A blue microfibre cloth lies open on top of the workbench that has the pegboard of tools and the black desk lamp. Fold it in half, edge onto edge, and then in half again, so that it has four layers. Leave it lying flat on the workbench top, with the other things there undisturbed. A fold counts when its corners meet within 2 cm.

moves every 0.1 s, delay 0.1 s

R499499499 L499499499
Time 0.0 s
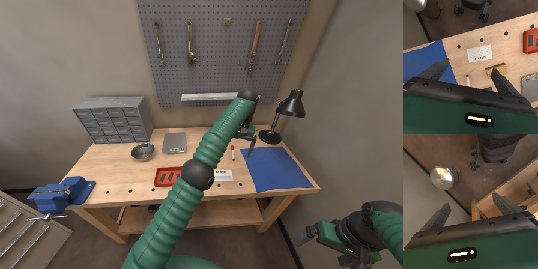C539 R591646278500600500409500541110e547548220 L537620365500600500409500541110e493582308 E524539

B502497503
B508490509
B516480518
B524471527
R506501500 B531463534
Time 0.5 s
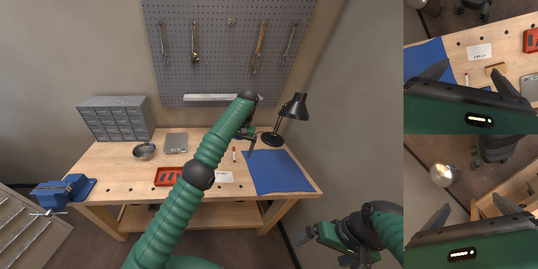C539 R593645278501600500409501541110e548548220 L538619366501600500409501541110e496583308 E524539

B536458540
B539454544
L499498499 B541453546
B541454545
B538456542
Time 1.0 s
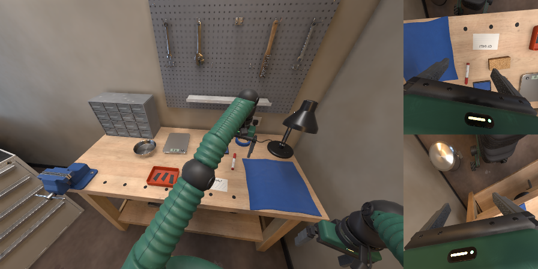C539 R591646279500600500409500541110e544548219 L537620366500600500409500541110e492583308 E524539

B534460538
B529466532
B522474524
B513484516
B505494507
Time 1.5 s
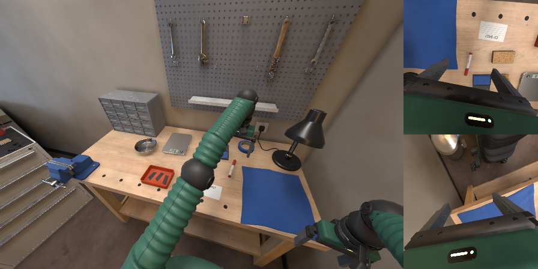C539 R590646279499600500409499541110e543548220 L536620366499600500409499541110e490582308 E524539

hold
hold
hold
hold
hold
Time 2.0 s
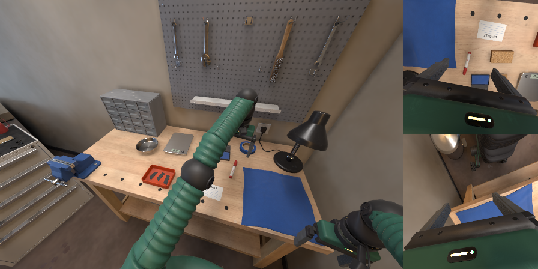C539 R591646279500600500409500541110e547548220 L537619366500600500409500541110e494582309 E524539

hold
hold
hold
hold
hold
